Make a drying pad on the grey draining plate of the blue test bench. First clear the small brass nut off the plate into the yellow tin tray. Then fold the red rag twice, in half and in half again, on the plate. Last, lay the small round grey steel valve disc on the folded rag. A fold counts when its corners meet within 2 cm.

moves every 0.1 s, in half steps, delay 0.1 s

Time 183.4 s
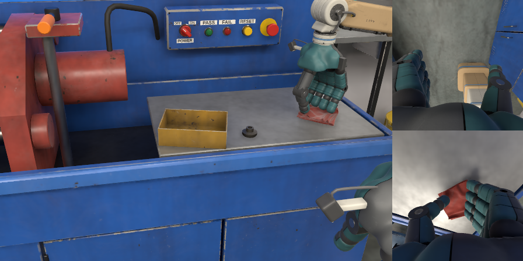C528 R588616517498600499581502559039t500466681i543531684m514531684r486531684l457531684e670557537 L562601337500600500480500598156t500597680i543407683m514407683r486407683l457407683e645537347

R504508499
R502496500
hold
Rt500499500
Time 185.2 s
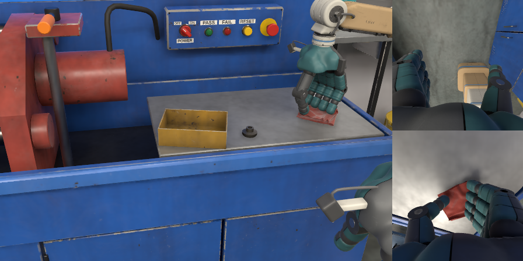C528 R588617517499600499581502559041t500465680i543532683m514532683r486532683l457532683e669557537 L562601337500600500480500598156t500597680i543407683m514407683r486407683l457407683e644537347

R497502494t500494500i500502500m500505500r500505500
R497502494t500490500i500505500m500508500r500509500l500509500
R499502496i500502500r500506500l500506500
R499502494t500488500i500504500m500509500r500510500l500510500
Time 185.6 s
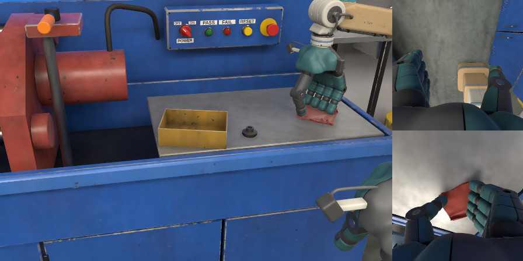C528 R586617516499600499581501559051t500461680i543537683m514537683r486537683l457537683e668558535 L562601337500600500480500598156t500597680i543407683m514407683r486407683l457407683e644537348

R497500494t500492500m500508500
R497500494t500496500i500504500m500510500r500510500l500510500
R499500496t500499500m500508500r500508500l500508500
R502500498t500501500r500507500l500507500
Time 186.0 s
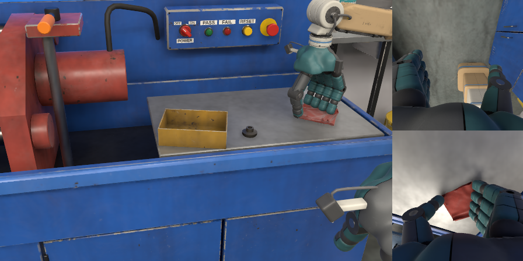C528 R585617515499600499581501559068t500452680i543546683m514546683r486546683l457546683e667558534 L562602337500600500480500598156t500597680i543407683m514407683r486407683l457407683e645537347

Ri500499500m500503500r500504500l500504500
R502492500t500505499i500496500m500498500r500498500l500498500
R504484499t500501500i500498500m500498500r500498500l500498500
R506476501t500503500m500499500r500499500l500499500
R509472502t500508499i500496500m500496500r500496500l500496500
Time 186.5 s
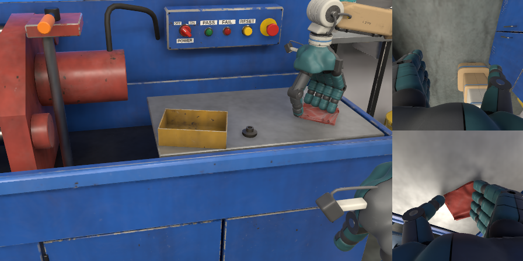C528 R585616515499600499581501559067t500454680i543547683m514547683r486547683l457547683e667558534 L562602337500600500480500598156t500597680i543407683m514407683r486407683l457407683e645537347

R511472506t500499500i500498500m500498500r500498500l500498500
R516476507
R518484511t500496501
R518490511
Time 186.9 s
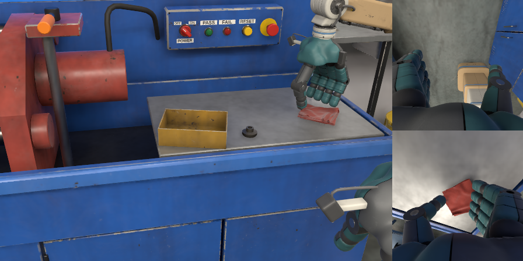C528 R587611516498600499581502559063t500456680i543545683m514545683r486545683l457545683e668555538 L562601337500600500480500598156t500597680i543407683m514407683r486407683l457407683e645537347

hold
hold
hold
R498496498500484500500t500506500i500495500m500495500r500495500l500495500
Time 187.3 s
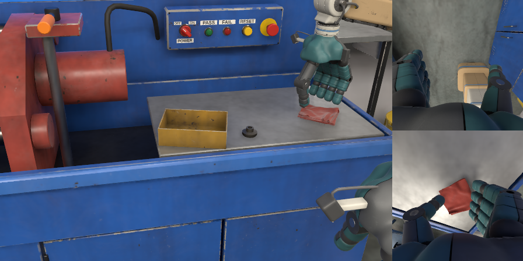C528 R589610518498600499581502559066t500453680i543545683m514545683r486545683l457545683e670554541 L562601337500600500480500598156t500597680i543407683m514407683r486407683l457407683e645537347

R491496496500470500500t500511500i500489500m500489500r500489500l500489500
R487498494500458500500t500512500i500488500m500488500r500488500l500488500
R484498493500452500500t500502499i500499500m500499500r500499500l500499500
R482498491500448500500t500509498i500498500m500498500r500498500l500498500
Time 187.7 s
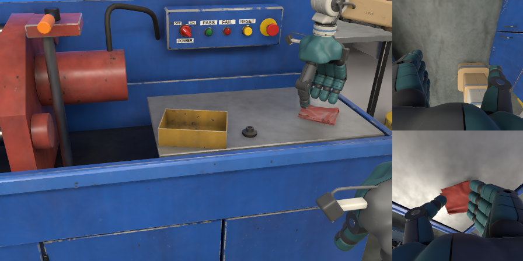C528 R587610517499600499571502570055t500458681i543539683m514539683r486539683l457539683e668554539 L562601337500600500480500598156t500597680i543407683m514407683r486407683l457407683e645537347

R482496491502448502500t500504500i500496500m500496500r500496500l500496500
R484498493502448502500t500507499i500496500m500496500r500496500l500496500
R484498493500450500500t500500501i500499500m500499500r500499500l500499500
R487500494500450500500t500502500i500499500m500499500r500499500l500499500
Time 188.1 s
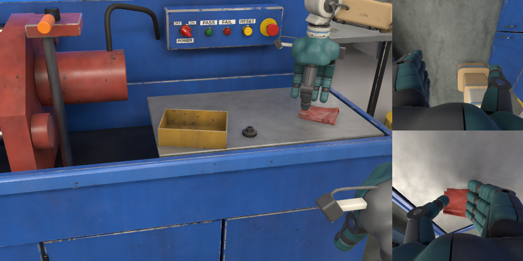C528 R583611516499600499533501594042t500465680i543533683m514533683r486533683l457533683e663555536 L562602337500600500480500598156t500597680i543407683m514407683r486407683l457407683e645537347

R489502494500448502500t500508498i500496499m500496499r500496499l500496499
R489506494500448502500t500501500i500499500m500499500r500499500l500499500
R489510494500450500500t500506499i500498500m500498500r500498500l500498500
R493510495500458500500t500496501i500500501m500500501r500500501l500500501
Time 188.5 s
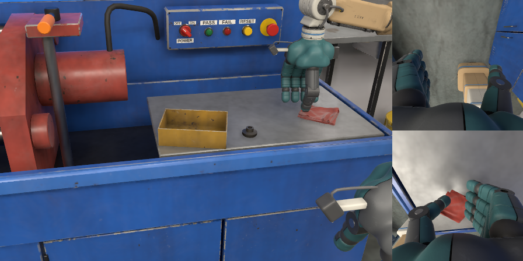C528 R580612515500600498499502600037t500468679i543531683m514531683r486531683l457531683e660556533 L562601337500600500480500598156t500597680i543407683m514407683r486407683l457407683e645537347

R495508497502470502500
R500502498502484502500t500496501
hold
hold
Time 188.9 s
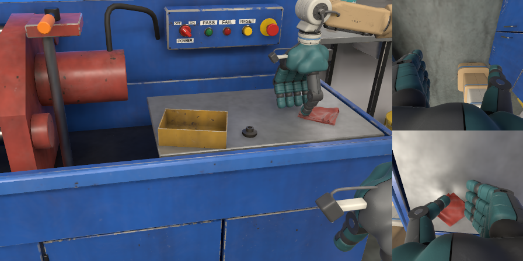C528 R578615514500600499470501595038t500467680i543531684m514531684r486531684l457531684e659557531 L562601337500600500480500598156t500597680i543407683m514407683r486407683l457407683e645537347

hold
R502498500
R500500500
R498504498
R498506498
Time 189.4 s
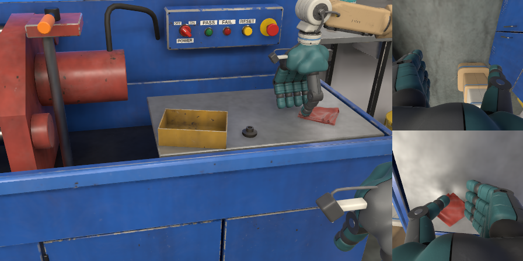C528 R578615514500600499470501595039t500466680i543531684m514531684r486531684l457531684e659557531 L562602337500600500480500598156t500597680i543407683m514407683r486407683l457407683e645537347

R500506498
R502506498
R502508498
R504496499
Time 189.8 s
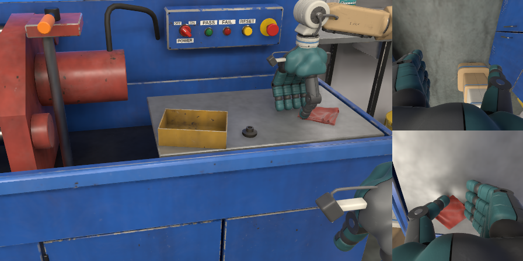C528 R577617514500600499470501595039t500466680i543531684m514531684r486531684l457531684e658557530 L562601337500600500480500598156t500597680i543407683m514407683r486407683l457407683e645537347

Rl500501500
R502498500
hold
hold
